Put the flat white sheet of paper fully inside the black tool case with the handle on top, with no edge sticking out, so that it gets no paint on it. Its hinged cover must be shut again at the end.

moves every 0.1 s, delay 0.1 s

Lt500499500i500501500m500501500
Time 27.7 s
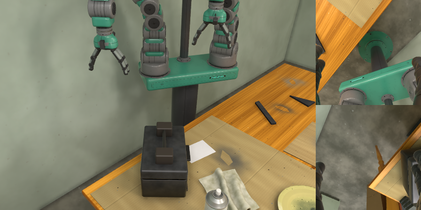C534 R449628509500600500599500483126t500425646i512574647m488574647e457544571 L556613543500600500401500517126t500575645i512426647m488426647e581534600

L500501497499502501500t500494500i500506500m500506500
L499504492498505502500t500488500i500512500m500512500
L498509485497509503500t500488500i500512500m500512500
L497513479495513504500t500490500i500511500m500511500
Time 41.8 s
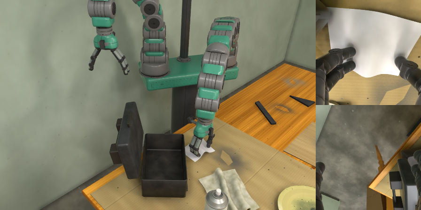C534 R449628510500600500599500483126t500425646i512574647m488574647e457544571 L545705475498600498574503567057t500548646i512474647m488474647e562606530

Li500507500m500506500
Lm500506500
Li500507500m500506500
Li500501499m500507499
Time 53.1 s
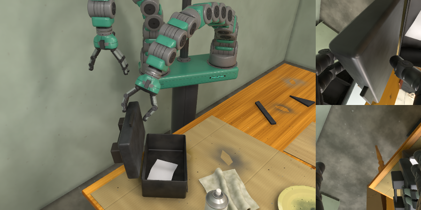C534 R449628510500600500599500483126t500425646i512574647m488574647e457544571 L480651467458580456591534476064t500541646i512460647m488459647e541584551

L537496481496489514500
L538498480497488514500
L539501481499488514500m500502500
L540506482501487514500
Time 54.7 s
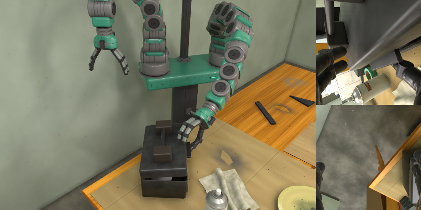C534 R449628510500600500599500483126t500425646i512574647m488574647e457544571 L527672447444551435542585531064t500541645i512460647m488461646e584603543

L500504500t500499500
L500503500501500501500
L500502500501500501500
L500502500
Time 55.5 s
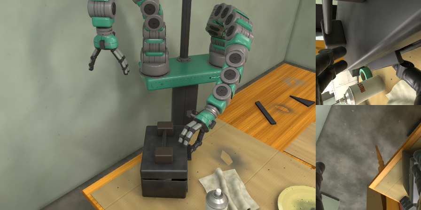C534 R449628510500600500599500483126t500425646i512574647m488574647e457544571 L527675447443551435537586535063t500541645i512460647m488461646e584606543

hold
L500502499501500501500
L500502499t500499500
L501503500501499501500
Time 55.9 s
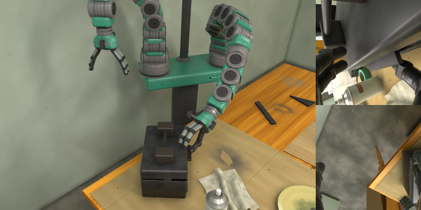C534 R449628510500600500599500483126t500425646i512574647m488574647e457544571 L527676447442551436536586536063t500540646i512460647m488461646e584606542

L501503500
L501503499501499501500
Lt500500499
L500501500
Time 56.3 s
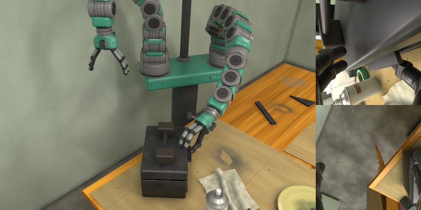C534 R449628510500600500599500483126t500425646i512574647m488574647e457544571 L527677447442551436535586537063t500540646i512460647m488461646e584607542

hold
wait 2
L510500499
L521500499
L534497500
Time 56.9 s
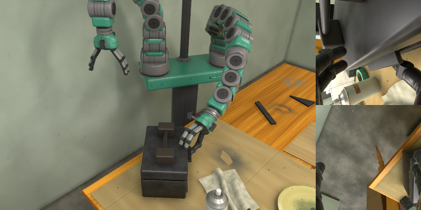C534 R449628510500600500599500483126t500425646i512574647m488574647e457544571 L528678447442551436534586537063t500540645i512460647m488461646e585608542

L539490504
L534475509500500501500t500500501
L524460515
L517454516
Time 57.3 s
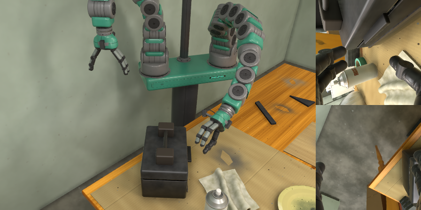C534 R449628509500600500599500483126t500425646i512574647m488574647e457544571 L543673449443550435534586537063t500540645i512460647m488461646e598603545

L515457516
L511468513
L508478508
L503488504
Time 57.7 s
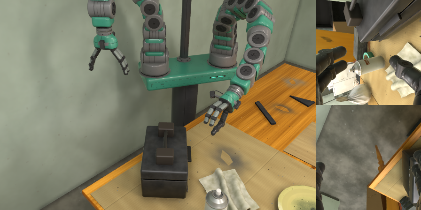C534 R449628510500600500599500483126t500425646i512574647m488574647e457544571 L549656455443550435533587537063t500540646i512460647m488461646e607589552

hold
hold
hold
L500500500
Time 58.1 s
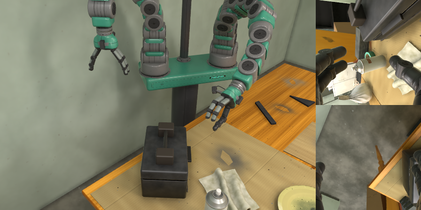C534 R449628510500600500599500483126t500425646i512574647m488574647e457544571 L550653456442550436534586537063t500540646i512460647m488461646e607586553

hold
hold
hold
hold
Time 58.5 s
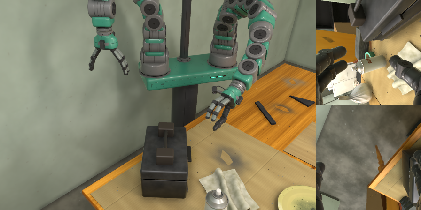C534 R449628510500600500599500483126t500425646i512574647m488574647e457544571 L550653456442550436534586537063t500540646i512460647m488461646e607586553

hold
hold
hold
hold
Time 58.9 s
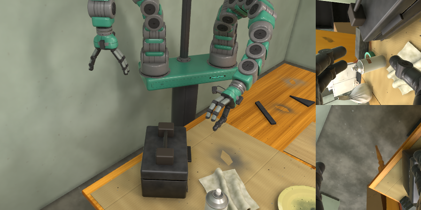C534 R449628510500600500599500483126t500425646i512574647m488574647e457544571 L550653456442550436534586537063t500540646i512460647m488461646e607586553

done
